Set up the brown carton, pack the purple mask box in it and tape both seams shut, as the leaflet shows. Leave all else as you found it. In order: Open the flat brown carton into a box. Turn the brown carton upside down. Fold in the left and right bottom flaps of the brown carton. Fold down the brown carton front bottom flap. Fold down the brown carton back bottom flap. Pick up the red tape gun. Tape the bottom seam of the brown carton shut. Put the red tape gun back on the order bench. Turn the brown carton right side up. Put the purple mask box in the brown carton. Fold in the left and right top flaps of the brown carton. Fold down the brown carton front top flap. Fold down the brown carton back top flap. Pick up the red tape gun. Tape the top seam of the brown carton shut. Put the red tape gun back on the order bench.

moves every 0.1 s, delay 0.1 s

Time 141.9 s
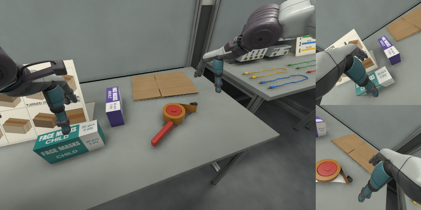C542 R551568372500600500461500592119t521487652i530630654m506630655e642470277 L425566318500600500539500408119t521513652i530370654m506370654e355575240 E478541

hold
E510498
E534494
E567488
E600483
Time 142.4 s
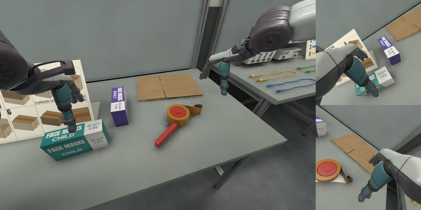C541 R562568367500600500468500595119t521487652i530630654m506630655e645470267 L431566323500600500532500405119t521513652i530370654m506370654e357576250 E482540

E622479
E628478
E616479
E588484
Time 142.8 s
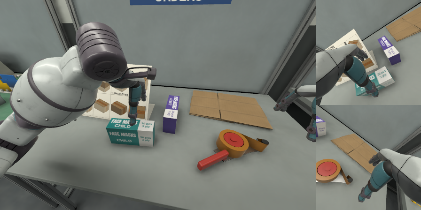C537 R614570327500600500510500599119t521487652i530630654m506630655e648472201 L477568340500600500490500401119t521513652i530370654m506370654e379577305 E506536

hold
hold
hold
hold
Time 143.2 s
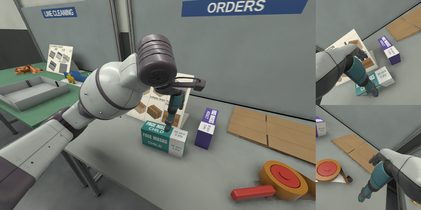C534 R638571287500600500539500592119t521487652i530630654m506630655e634473157 L511569341500600500461500408119t521513652i530370654m506370654e407579336 E523533

hold
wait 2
L483498506502500499500e466480496
L465495512504500498500e432460488
L454493515505500497500e419453479
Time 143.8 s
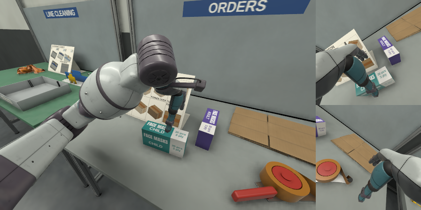C534 R639571286500600500540500592119t521487652i530630654m506630655e633473155 L512569341500600500460500408119t521514652i530370654m506370654e404576336 E524533

L454493514504500497500e427466471
L456494514504500497500
L458495514505500497500
L457497514505500498500
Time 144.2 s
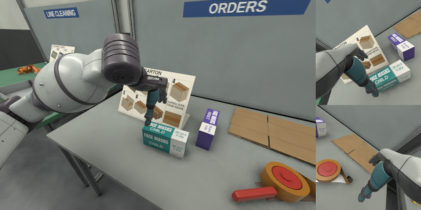C534 R639571286500600500540500592119t521487652i530630654m506630655e634473156 L492567348504600508460509409119t521514652i530370654m506370654e374562326 E524533

L456495514504500498500
L456494513504500498500
L456494514505500497500
L457494514505500497500
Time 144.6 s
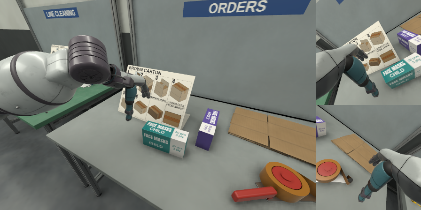C534 R639572286500600500540500592119t521487652i530630654m506630655e634473155 L476565353506599514460515410119t521514652i530370654m506370654e351554307 E524533

L457494514505499498500
L458494515505499498500
L457494515505500497500
L457494515505500497500e478449440
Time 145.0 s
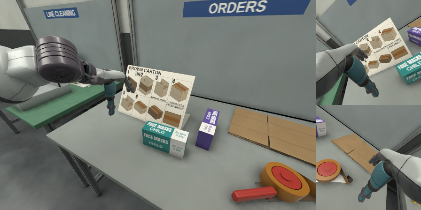C534 R639572286500600500540500592119t521487652i530630654m506630655e634473156 L456562360509597522461524411119t521514652i530370654m506370654e334535284 E524533

L456495515505500497500
L456495515505500497500
L458495514504500497500
L473498509e496486476
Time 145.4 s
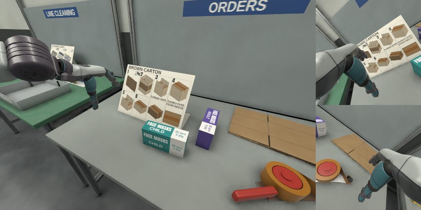C534 R639571286500600500540500592119t521487652i530630654m506630655e633473155 L437559367512595529462532413119t521514652i530370654m506370654e327514260 E524533

L490500504501499499500
hold
hold
hold
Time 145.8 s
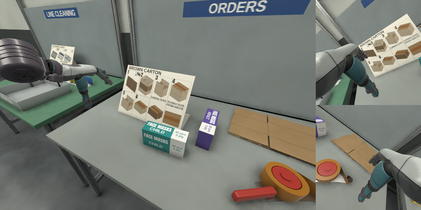C534 R639572286500600500540500592119t521487652i530630654m506630655e634473156 L431559369514594531463534414119t521514652i530370654m506370654e326512254 E524533

hold
hold
B500497500
B500493500
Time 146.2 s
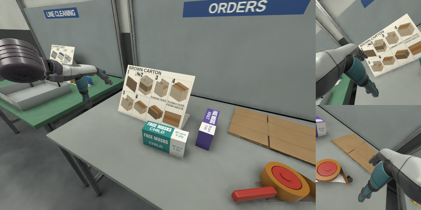C534 R639571286500600500540500592119t521487652i530630654m506630655e633473156 L431559369514594531463534414119t521514652i530370654m506370654e326512254 E524533

B500490500
B500487500
B500484500
B500481500
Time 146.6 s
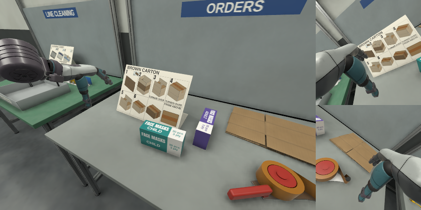C534 R639571286500600500540500592119t521487652i530630654m506630655e633473156 L431559369514594531463534414119t521514652i530370654m506370654e326512254 E524533

B500478500
B500475500
B500472500
B500470500
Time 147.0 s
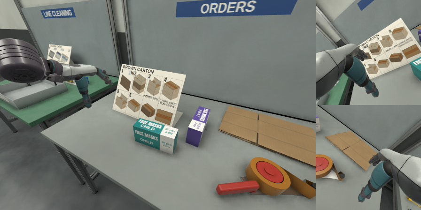C534 R639571286500600500540500592119t521487652i530630654m506630655e634473155 L431559369514594531463534414119t521514652i530370654m506370654e326512254 E524533

B500468500
B500466500
B500464500
B500462500
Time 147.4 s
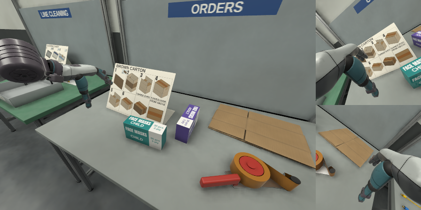C534 R639571286500600500540500592119t521487652i530630654m506630655e635473155 L431559369514594531463534414119t521514652i530370654m506370654e328512253 E524533

B500461500
B500461500
B500460500
B500460500
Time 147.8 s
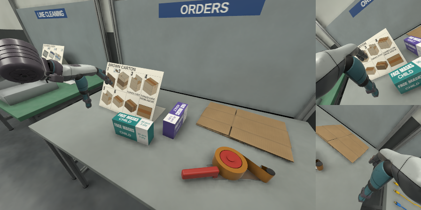C534 R639572286500600500540500592119t521487652i530630654m506630655e633473156 L431559369514594531463534414119t521514652i530370654m506370654e326512254 E524533

B500460500
B500460500
B500460500
B500461500
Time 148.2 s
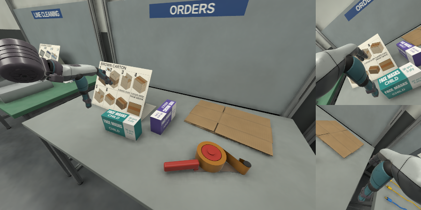C534 R639571286500600500540500592119t521487652i530630654m506630655e633473156 L431559369514594531463534414119t521514652i530370654m506370654e326512254 E524533

B500463500
B500464500
B500465500
B500467500
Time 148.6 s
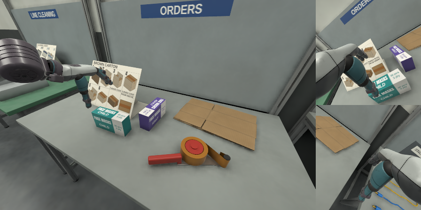C534 R639572286500600500540500592119t521487652i530630654m506630655e635473155 L431559369514594531463534414119t521514652i530370654m506370654e328512253 E524533

B500470500
B500472500
B500474500
B500477500
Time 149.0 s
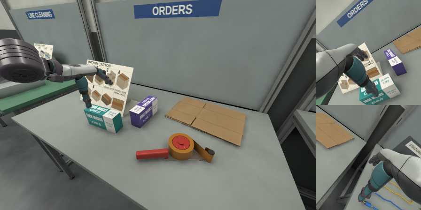C534 R639572286500600500540500592119t521487652i530630654m506630655e633473156 L431559369514594531463534414119t521514652i530370654m506370654e326512254 E524533

B500480500
B500483500
B500486500
B500490500
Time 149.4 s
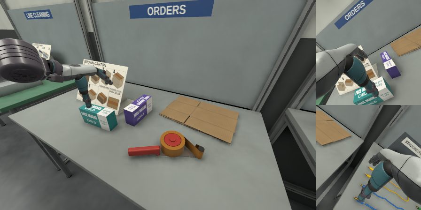C534 R639572286500600500540500592119t521487652i530630654m506630655e634473155 L431559369514594531463534414119t521514652i530370654m506370654e327512254 E524533

B500493500
B500496500
hold
hold
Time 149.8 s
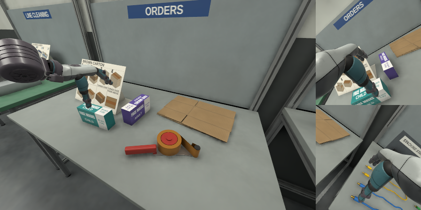C534 R639572286500600500540500592119t521487652i530630654m506630655e633473156 L431559369514594531463534414119t521514652i530370654m506370654e326512254 E524533

hold
E492502
E469507
E439513
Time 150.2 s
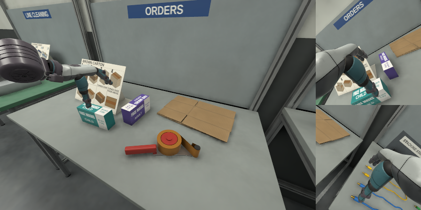C534 R639571287500600500539500592119t521487652i530630654m506630655e634473156 L430559369514594531463534414119t521514652i530370654m506370654e326512253 E524533

E417517
E415518
E436513
hold
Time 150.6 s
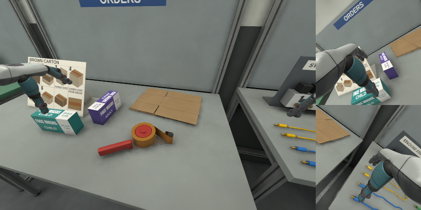C537 R620570320500600500516500599119t521487652i530630654m506630655e646472191 L398558349506594534485534407119t521514652i530370654m506370654e324511212 E510536

hold
hold
hold
hold
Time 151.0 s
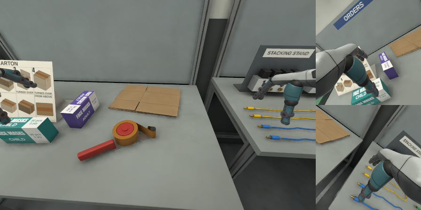C539 R602569340500600500499500600119t521487652i530630654m506630655e650471218 L378557331500594534501534406119t521514652i530370654m506370654e329510183 E500538

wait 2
Lt511494502i501495498m500498500
Lt549464500i502486494m500486498
Lt573427482i505467481m500467491
Lt560398457i506458469m500457482
Lt509394442i505469475m501462479
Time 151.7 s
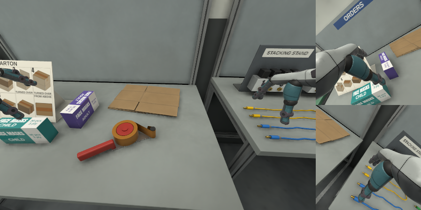C539 R602569340500600500499500600119t521487652i530630654m506630655e650471218 L378557331500594534501534406113t553495655i531363651m506361654e329510183 E500538

Lt480427457i503485486m501474481
Lt481467479i502494493m500486488
Lt488492497i501499498m500498498
Lt494505509i502509508m500543525
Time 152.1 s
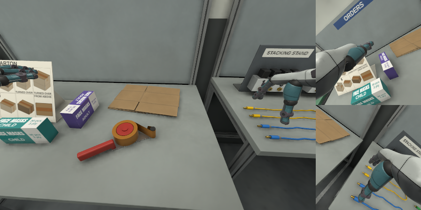C539 R602569340500600500499500600119t521487652i530630654m506630655e650471218 L378557331500594534501534406036t582378594i537329627m506313628e329510183 E500538

Lt486514517i503521516m501610516
Lt478521519i503523515m501629463
Lt471521514i502518510m501589428
Lt477512507i501508503
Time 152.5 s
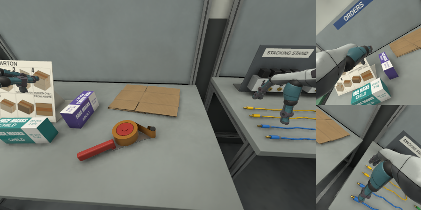C539 R602569340500600500499500600119t521487652i530630654m506630655e650471218 L378557331500594534501534406000t566390611i539352645m507420643e329510183 E500538

Lt489505502i501502500
Lt497504500i501501499m500499493
Lt500501498
R491502508501496501500 L506502509499500500500t500501499
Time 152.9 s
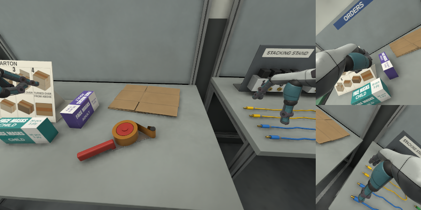C539 R602569340500600500499500600119t521487652i530630654m506630655e650471218 L378557331500594534501534406000t545402618i540366652m508451582e329510183 E500538

R479504518502489501500 L514504522497499499500t500501500i500497498
R470506526502485501500 L520507531495499498500
R468506529502485502500 L521508534495499498500
R468505527502485503500 L521507532496499499500
